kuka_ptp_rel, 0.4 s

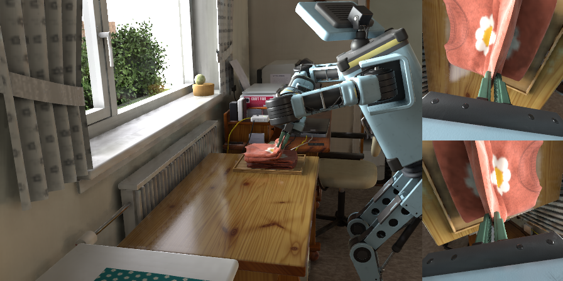R joints 113 34 -103 130 55 -83 8, 423 -104 108, 37 3 -93, 93 4 37, 7. L joints 106 20 -95 122 54 -93 14, 421 33 108, 38 -1 -93, -93 -2 -38, 8. Torso joints 396. Base. Camera 211 1768 586, 28 -93 -25, -96 -27 -5

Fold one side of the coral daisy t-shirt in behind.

R: PTP_REL {A1 2.75, A2 -0.12, A3 3.67, A4 -6.02, A5 9.73, A6 1.00, A7 -7.38}
R: GRIP(4.9)
L: PTP_REL {A1 2.28, A2 0.53, A3 4.20, A4 -5.36, A5 7.75, A6 0.90, A7 -6.65}
L: GRIP(5.8)
